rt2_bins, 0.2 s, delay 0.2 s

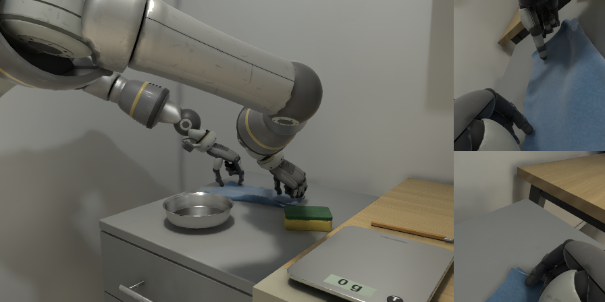R 785 -159 736, 38 30 -87, 40 -91 -14, 23, tips 12 14 104, 13 63 105, 6 37 62, -8 34 56, -18 33 50. L 765 15 736, 13 -4 -99, -58 81 -11, 23, tips 13 -15 104, 12 -65 105, 5 -37 63, -8 -34 56, -18 -32 50. Camera -64 -654 1046, 76 62 -20, 63 -77 0

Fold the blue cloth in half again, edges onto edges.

0 128 127 128 128 128 128 174 128 128 128 128 129 127 128 128 128 128 128 128 128 128 128 128 128 128 128 128 128 161 128 128 128 128 128 128 128 128 128 128 128 128 128 128 128
